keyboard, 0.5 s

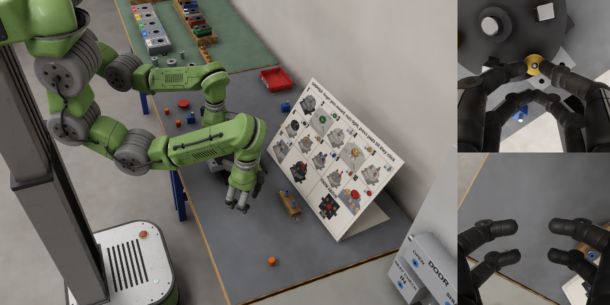R 38 888 719, 0 100 0, 48 0 88, 29, tips 18 -23 130, 18 23 131, -18 23 131, -18 -23 130. L -42 905 968, 2 100 0, -42 0 -91, 11, tips 20 12 144, 18 -14 145, -18 -5 145, -18 4 145. Base. Camera 1012, 0 70 72, 100 1 0

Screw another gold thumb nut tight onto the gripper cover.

R> x1 L> d9 r34 w32 q27 z17 thumb 0 22 9 index 0 -32 14 middle 0 -37 16 ring 0 37 16
